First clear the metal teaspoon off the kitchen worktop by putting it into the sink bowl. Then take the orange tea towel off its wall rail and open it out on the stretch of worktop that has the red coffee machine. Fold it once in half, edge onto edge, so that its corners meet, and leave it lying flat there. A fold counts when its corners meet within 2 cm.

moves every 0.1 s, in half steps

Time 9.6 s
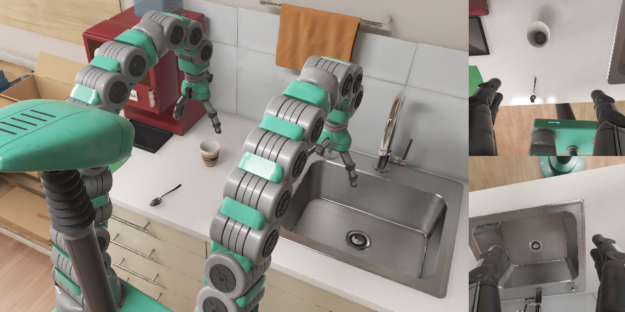C539 R561696479500600500416500554126t500425646i512574647m488574647e528620426 L471696536500600500584500446126t500575645i512426647m488426647e436620484

Lt500499500i500501500m500501500
R504500498500504500500t500506500i500494500m500494500 L494506496t500494500i500506500m500506500
R508500494500508500500t500512500i500489500m500489500 L485516491500502500500t500488500i500512500m500512500
R516498487502518499500t500511500i500489500m500489500 L473532481t500488500i500512500m500512500
R526498480504528500500t500509499i500490499m500490499 L458550472500504500500t500490500i500511500m500511500
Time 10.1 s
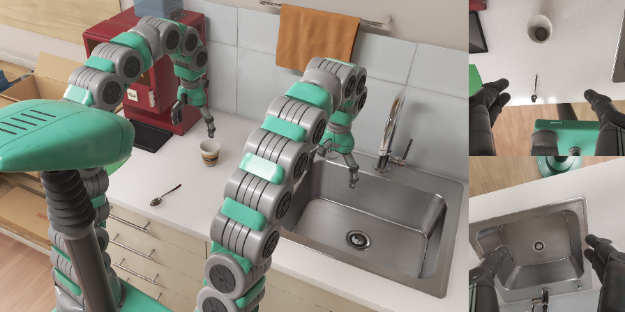C539 R564696477500600501421499562109t500437646i512562647m488562647e528620425 L467701533500600500584500445107t500563646i512439647m488439647e433620483

R534498477504534500500t500507500i500489500m500489500 L445566462500506500500t500493500i500511500m500511500
R536498476504536500500t500506500i500489500m500489500 L441570462500506500500t500495500i500511500m500511500
R535498474504536500500t500506500i500488500m500488500 L440568460500506500500t500495500i500511500m500511500
R533498475504536498500t500506500i500489500m500489500 L441570462500506500500t500494500i500511500m500511500
R535498474504536498500t500507500i500489500m500489500 L446572464500506500500t500493500i500511500m500511500
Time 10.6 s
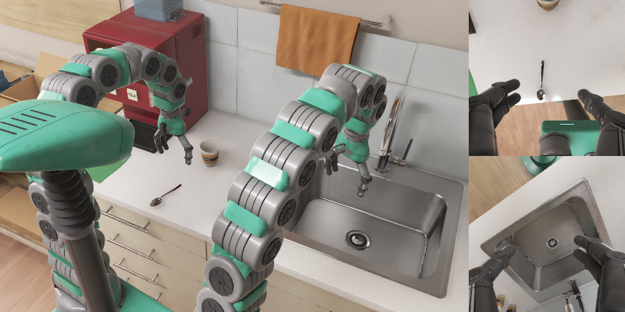C539 R572696471500600505442496582085t500445646i512547647m488547647e533619419 L453718524500600500581500441085t500555646i512453647m488453647e421623476

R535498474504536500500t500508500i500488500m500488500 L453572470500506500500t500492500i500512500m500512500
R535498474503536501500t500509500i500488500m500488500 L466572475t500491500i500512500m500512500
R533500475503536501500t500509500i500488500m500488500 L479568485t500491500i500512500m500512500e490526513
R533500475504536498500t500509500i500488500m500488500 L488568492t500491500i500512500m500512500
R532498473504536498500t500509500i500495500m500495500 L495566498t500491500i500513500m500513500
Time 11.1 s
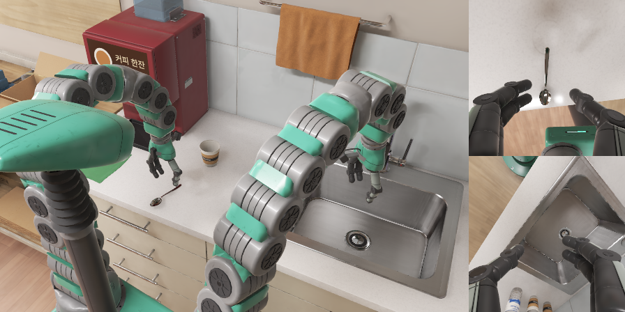C539 R582695464502600508475493597052t500459646i512528647m488528647e536619414 L445739519500600500579500439052t500541646i512472647m488472647e417629477

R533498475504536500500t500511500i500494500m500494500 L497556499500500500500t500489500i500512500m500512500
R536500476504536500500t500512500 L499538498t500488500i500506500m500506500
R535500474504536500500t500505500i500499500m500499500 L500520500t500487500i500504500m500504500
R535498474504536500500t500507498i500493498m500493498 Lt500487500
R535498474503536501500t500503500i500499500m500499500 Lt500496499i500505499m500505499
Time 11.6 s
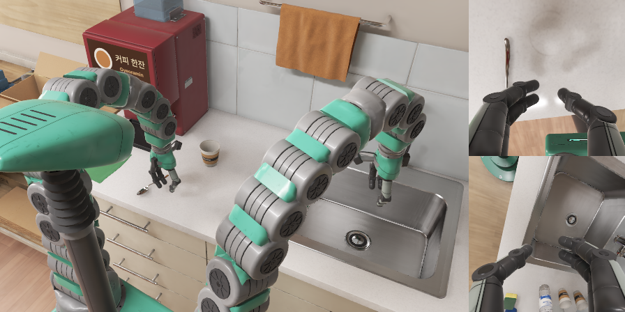C539 R592695457505599511508489599034t500472645i512523646m488523646e540619410 L445747518500600500579500439024t500523646i512481647m488481647e419633481

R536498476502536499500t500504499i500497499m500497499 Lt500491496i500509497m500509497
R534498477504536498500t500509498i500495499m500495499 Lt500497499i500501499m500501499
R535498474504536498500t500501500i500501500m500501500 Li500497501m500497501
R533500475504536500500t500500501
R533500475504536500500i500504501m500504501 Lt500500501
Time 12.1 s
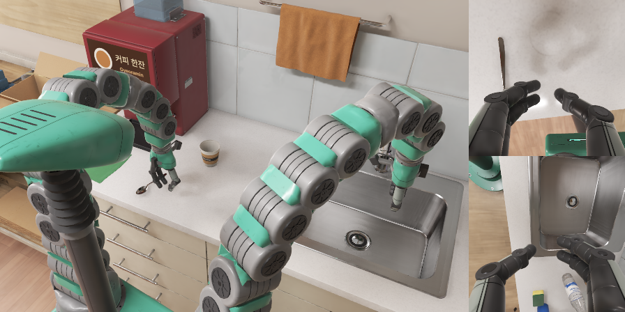C539 R601695451508599512540486591030t500475645i512522646m488522646e543619407 L445746518500600500579500439020t500519645i512483647m488483647e419633480

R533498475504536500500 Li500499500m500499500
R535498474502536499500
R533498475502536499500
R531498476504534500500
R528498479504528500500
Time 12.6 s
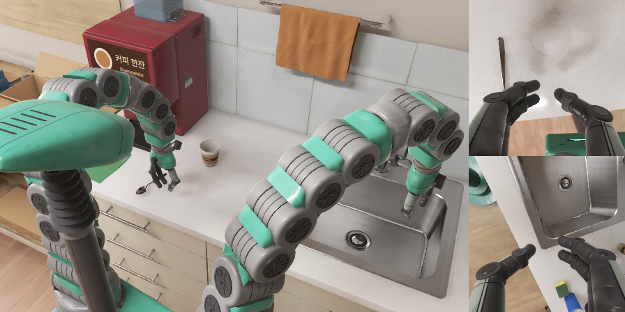C539 R610694445511599512567483573032t500475646i512524646m488524646e547620404 L445746518500600500579500439020t500519645i512482647m488482647e419633480

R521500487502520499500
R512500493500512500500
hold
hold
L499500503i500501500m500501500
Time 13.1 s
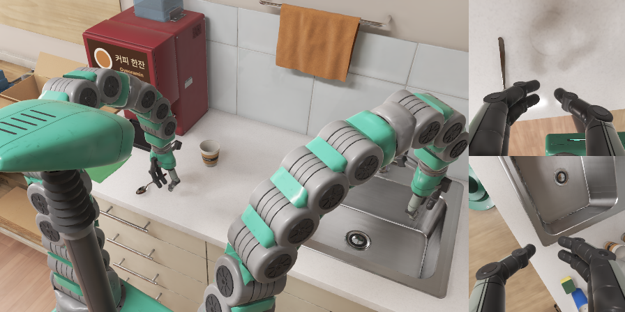C539 R612694443512599512572483568032t500475646i512524646m488524646e549620404 L445746518500600500579500439020t500519645i512482647m488482647e419633480

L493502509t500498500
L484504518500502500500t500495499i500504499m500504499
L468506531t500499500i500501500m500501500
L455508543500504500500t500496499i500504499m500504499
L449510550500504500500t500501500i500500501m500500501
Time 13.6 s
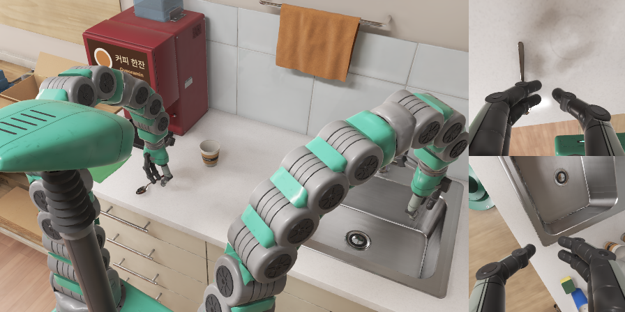C539 R612694443512599512572483568032t500475646i512524646m488524646e549620404 L437748526500600500578499437013t500515645i512485646m488485646e414634485

L451512549500504500500
L465520535t500502501
L480524519501502502500i500499500m500499500
L492524508
L498522501
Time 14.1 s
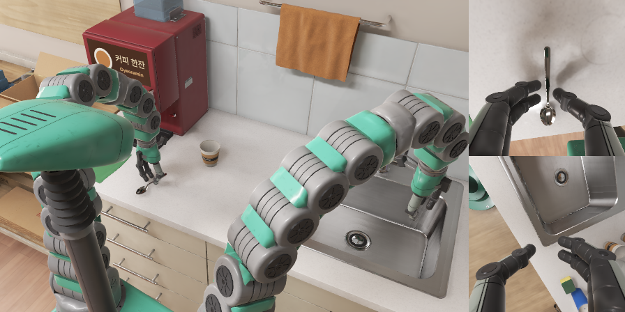C539 R612694443512599512572483568032t500475646i512524646m488524646e549620404 L431753533500600499577500436016t500517646i512484647m488484647e410638493

L499518498
L499512498
hold
hold
Lt500495500i500505500m500505500
hold
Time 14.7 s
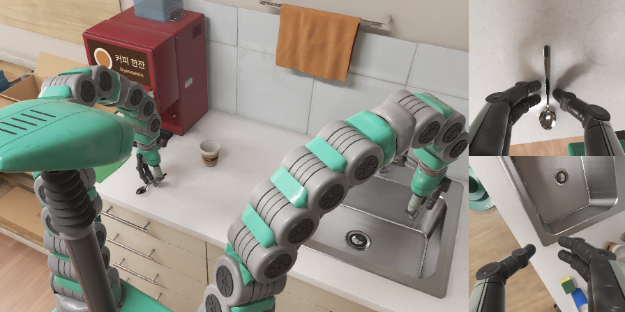C539 R612694443512599512572483568032t500475646i512524646m488524646e549620404 L431755532500600500577500436013t500516646i512485647m488486647e410639494

Lt500494500i500505500m500506500
Lt500494500i500506500m500506500
Lt500494500i500505500m500506500
Lt500494500i500506500m500506500
Lt500497498i500502499m500502499
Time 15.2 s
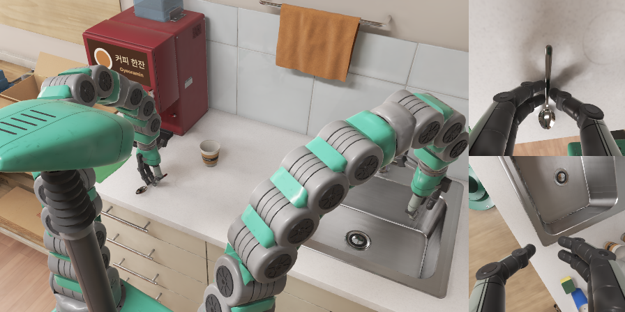C539 R612694443512599512572483568032t500475646i512524646m488524646e549620404 L431755532500600499577500436003t500511647i512491648m488492648e410639494

Lt500494497i500504498m500504498
Lt500492496i500505497m500505497
Lm500504498
Lt500492497m500505498
hold
hold
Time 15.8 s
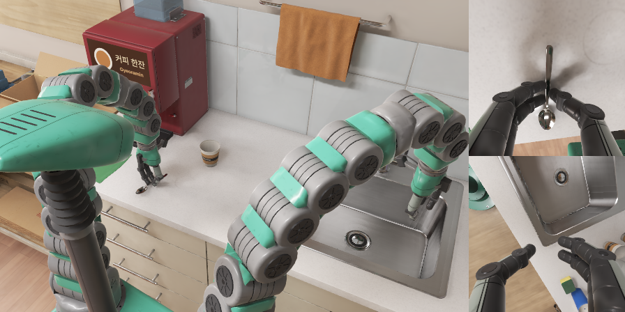C539 R612694443512599512572483568032t500475646i512524646m488524646e549620404 L431755532500600499577500436002t500511646i512492647m488492647e410639494

L501496502
L501484502e491494493
L500468500
L499454498
L500446500500500500500t500494498i500504499m500504498
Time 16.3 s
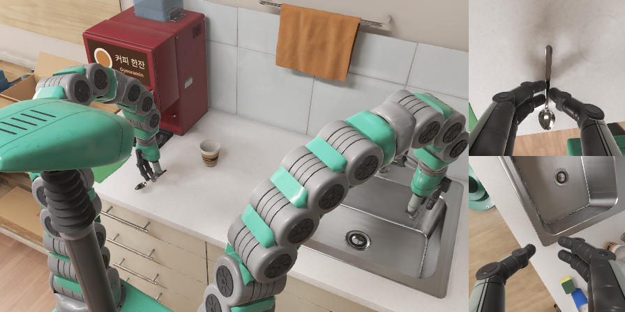C539 R612694443512599512572483568032t500475646i512524646m488524646e549620404 L430749532500600500577500436002t500510646i512491647m488492647e408636491

L501444502
L501444502t500493497i500505498m500505498
L500450500m500506498
L500462500
L499476498t500493497m500506497
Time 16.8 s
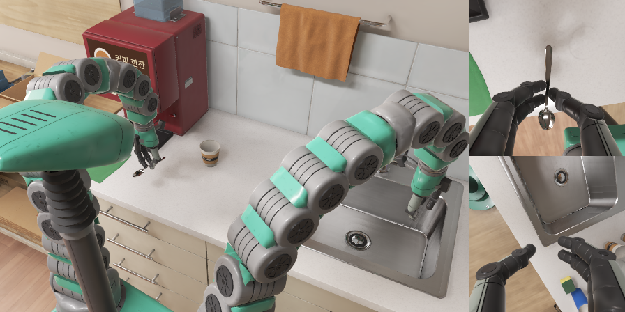C539 R612694443512599512572483568032t500475646i512524646m488524646e549620404 L431735532500600500577500436002t500510646i512491647m488492647e406630485

L501488502t500495498i500504498m500505498
hold
hold
hold
L514490496500504500500
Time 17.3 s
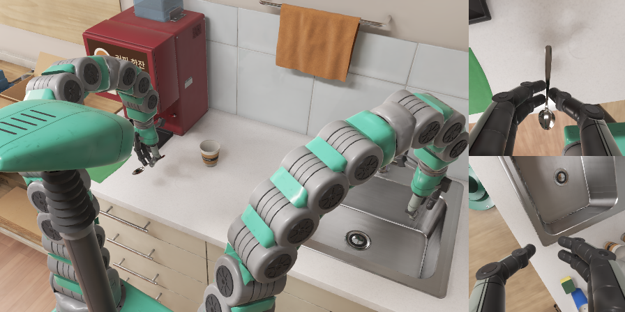C539 R612694443512599512572483568032t500475646i512524646m488524646e549620404 L431734532500600500577500436002t500510646i512491647m488492647e406630485

L534482492500510500500
L561474485500518500500
L584470478500524500500
L599476473500530500500
L605488471500532500500t500494498e558500497
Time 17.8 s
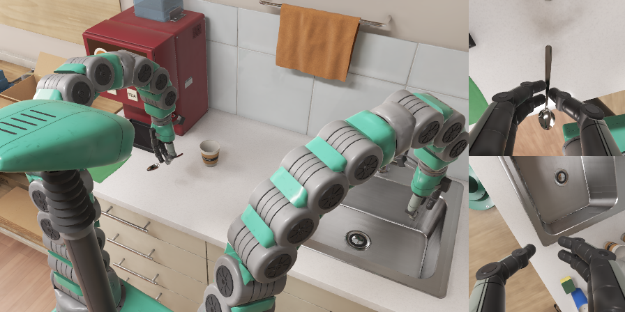C539 R612694443512599512572483568032t500475646i512524646m488524646e549620404 L448728528499600500564501423002t500510646i512491647m488492647e417627482

L608496472499532498500i500505498m500506497e560504503
L608500474499532498500t500493497i500506498
L606502474499532498500
L606502473499532498500
L605502471499530498500
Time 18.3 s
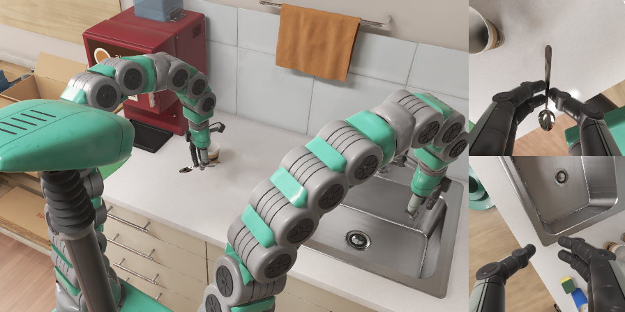C539 R612694443512599512572483568032t500475646i512524646m488524646e549620404 L476727521500600500539500408002t500510646i512491647m488492647e436629482

L606500473500530500500
L606500473500530500500
L606502473499530498500
L606500474501530497500
L606500474501530497500
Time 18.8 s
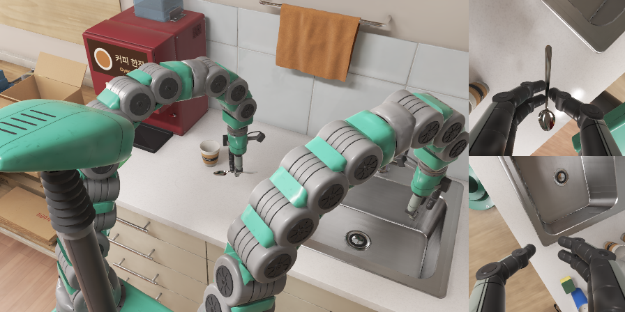C539 R612694443512599512572483568032t500475646i512524646m488524646e548620404 L501727515499600500515500401002t500510646i512491647m488492647e457632480

L605502471499530498500
L606500473499530498500
L606504473501532497500
L606500474501532497500
L606502473500530500500
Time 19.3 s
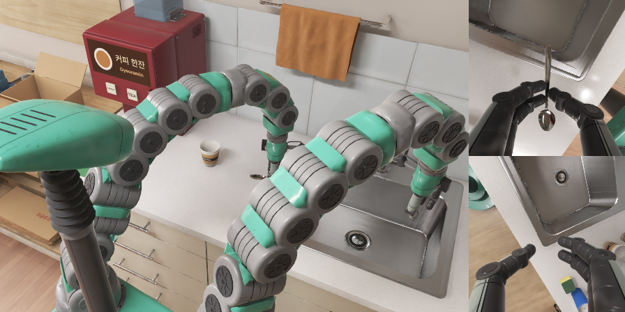C539 R612694443512599512572483568032t500475646i512524646m488524646e548620404 L532727507499600500484500401002t500510646i512491647m488492647e480639477

L606502473501530497500
L606506474501530497500
L606506474501532497500
L603520476499534498500
L597532478501536497500
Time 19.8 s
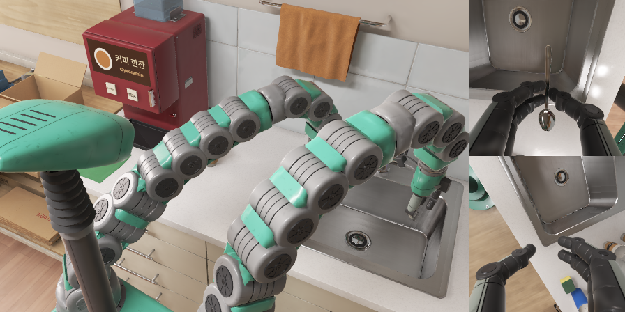C539 R612694443512599512572483568032t500475646i512524646m488524646e548620404 L560729500499600499457499410002t500510646i512491647m488492647e504653474

L584550482501536497500
L571564483501538497500
L553582486500538500500
L540592492501536497500
L522606500499534498500
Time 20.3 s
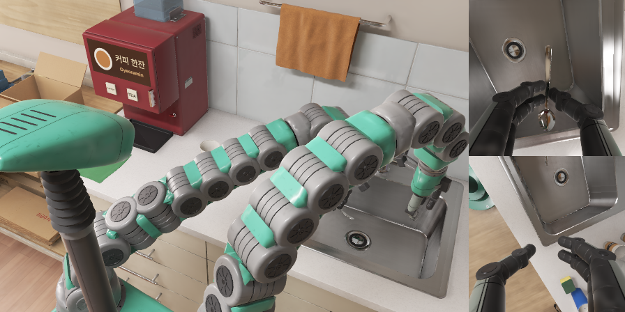C539 R612694443512599512572483568032t500475646i512524646m488524646e549620404 L578747495499600500429499430002t500510646i512491647m488492647e520674473

L509606501499534498500
L502608504501532497500
L500612504501530497500
L498610505501530497500
L495608504500528500500
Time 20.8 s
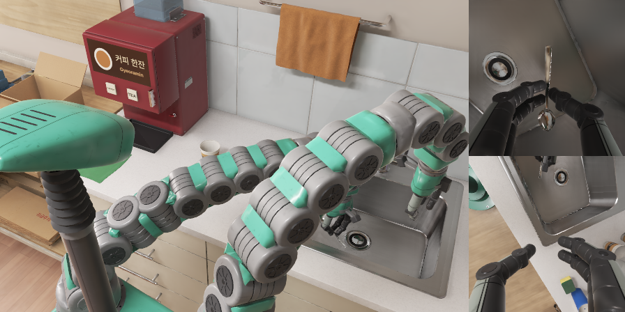C539 R612694443512599512572483568032t500475646i512524646m488524646e549620404 L580775495500600500412500453002t500510646i512491647m488492647e523686475

L497592503500522500500
L498576505501516497500
L497556503501508497500
L496540502e507520495
L500526500i500505498m500505498
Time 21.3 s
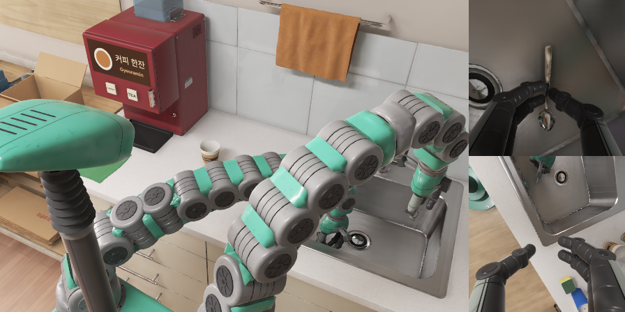C539 R612694443512599512572483568032t500475646i512524646m488524646e549620404 L579794495500600500407500464002t500510646i512491647m488492647e526697476

L499516498t500495498m500504499
L500508500
L500502500i500504498
R500500500 Lm500505498
L500498500
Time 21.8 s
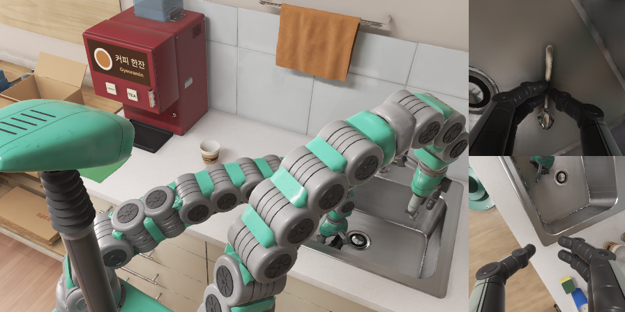C539 R612694443512599512572483568032t500475646i512524646m488524646e549620404 L579796495500600500407500464002t500510646i512491647m488491647e526698475

hold
hold
Lt500497499i500502499m500503499
Lt500499500i500501500m500500501
Lt500501500i500499500m500499500
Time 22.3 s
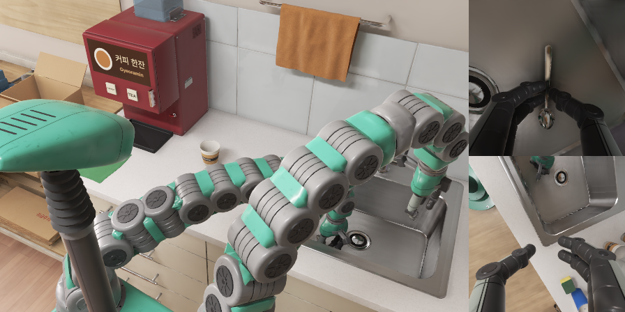C539 R612694443512599512572483568032t500475646i512524646m488524646e549620404 L579796495500600500407500464003t500511646i512490647m488491648e526698475

Lt500502500i500498500m500498500
Lt500502500i500497500m500498499
Lt500503500i500497500m500497500
Lt500507500i500493500m500492500
Lm500493500
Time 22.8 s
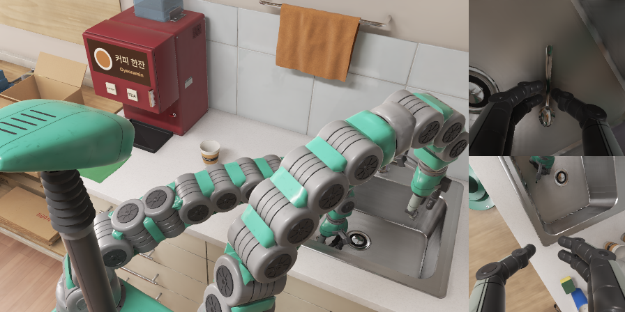C539 R612694443512599512572483568032t500475646i512524646m488524646e549620404 L579796495500600500407500464011t500515646i512486647m488487647e526698475

Lt500504499m500495499
hold
hold
hold
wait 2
L500482500t500506500i500494500m500494500
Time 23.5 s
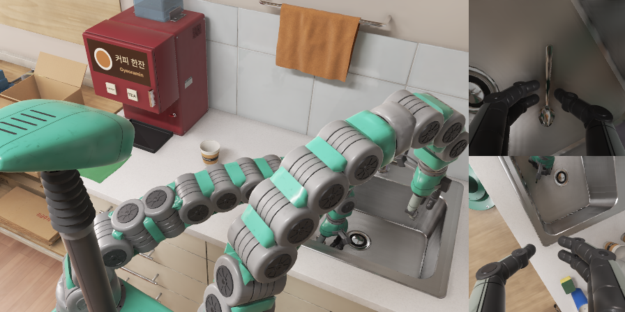C539 R612694443512599512572483568032t500475646i512524646m488524646e549620404 L579796495500600500407500464020t500519645i512482647m488482646e526698475

L500462500t500512500i500489500m500489500
L500430500t500516500i500484500m500484500
L500406500t500518500i500482500m500482500
L501394502t500518500i500481500m500481500
L500394500t500518500i500481500m500481500
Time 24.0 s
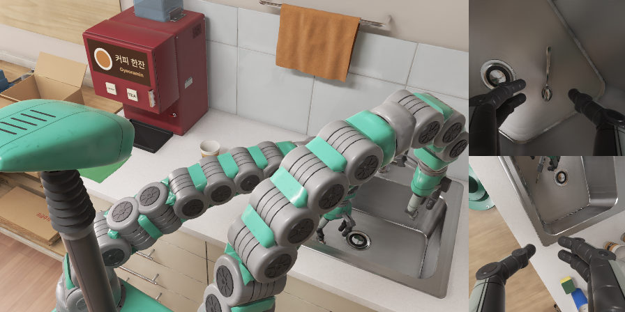C539 R612694443512599512572483568032t500475646i512524646m488524646e549620404 L579777495501600500407501464062t500540645i512461647m488461647e523686474

L500392500t500514500i500486500m500486500
L500388500
L501388502
L501392502
L493392505
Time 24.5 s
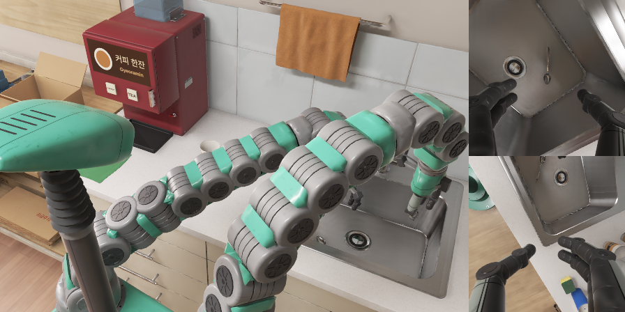C539 R612694443512599512572483568032t500475646i512524646m488524646e549620404 L579745495501600500407501464089t500554645i512448647m488448647e520674473

L483396511
L463408525499494503500
L442424538499488503500
L428444550500484500500
L419468556500480500500
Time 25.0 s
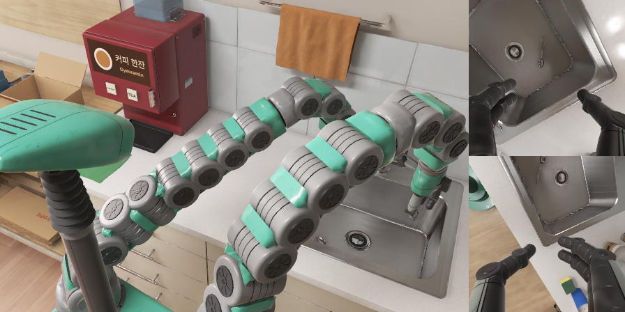C539 R612694443512599512572483568032t500475646i512524646m488524646e549620404 L566725504501600500410501456089t500554645i512448647m488448647e510661477

L412486559499478503500
L409496562499480503500
L407498561501480502500
L408500561500480500500
L407500561500480500500
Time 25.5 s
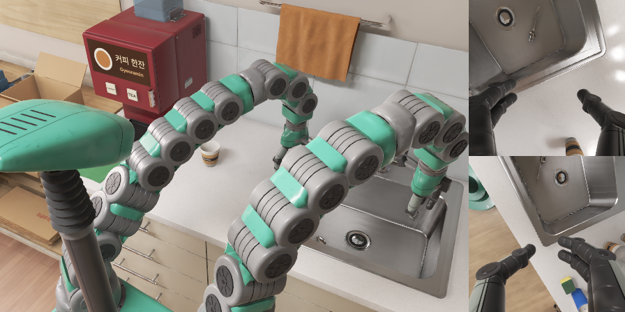C539 R612694443512599512572483568032t500475646i512524646m488524646e549620404 L541724520501600500420501440089t500554645i512448647m488448647e491647484

L409500562500480500500
L408500559499480503500
L408500561499482503500
L408500561501482502500
L409498562500480500500
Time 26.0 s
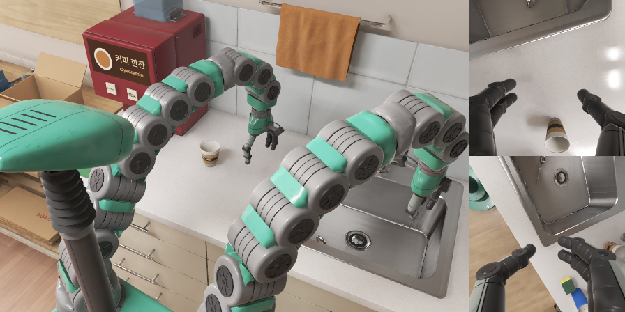C539 R612694443512599512572483568032t500475646i512524646m488524646e549620404 L517724536501600500432501427089t500554645i512448647m488448647e473641494

L409500562501480502500
L408504561499480503500
L408502559501480502500
L407500561500480500500
L408500561500480500500e436504538
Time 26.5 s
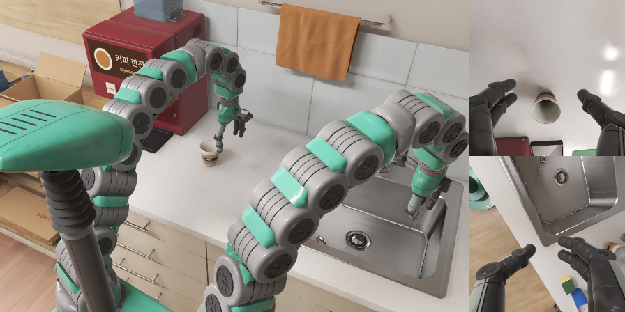C539 R612694443512599512572483568032t500475646i512524646m488524646e549620404 L493725552501600500446500416089t500554645i512448647m488448647e456639503

L410502560501482502500
L425518549501484502500
R500500500 L444532537501488502500
L472536521
L491528508
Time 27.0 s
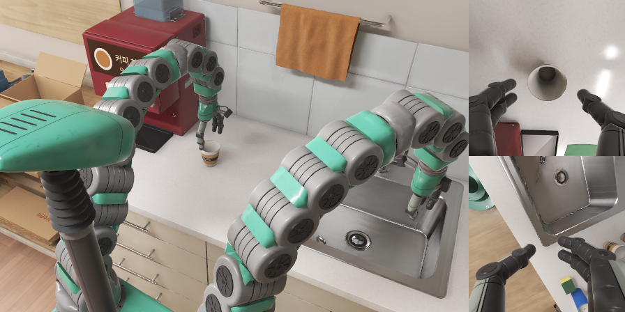C539 R612694443512599512572483568032t500475646i512524646m488524646e549620404 L478731561500600500455500411089t500554645i512448647m488448647e444643511

L500516500
hold
hold
hold
L499506498
L499514498
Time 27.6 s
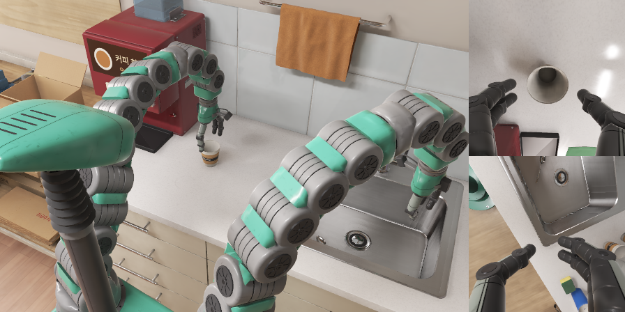C539 R612694443512599512572483568032t500475646i512524646m488524646e549620404 L478733561500600500455500411089t500554645i512448647m488448647e444643511

L498524496
L498532496
L499536498
L501534502
L500526500
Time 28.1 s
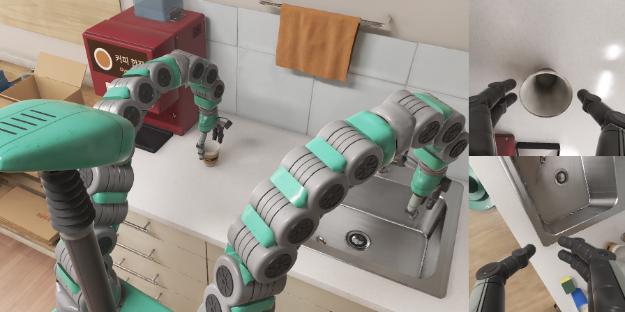C539 R612694443512599512572483568032t500475646i512524646m488524646e549620404 L478741561500600500455500411089t500554645i512448647m488448647e444647513

L499518498
hold
hold
L501500502
hold
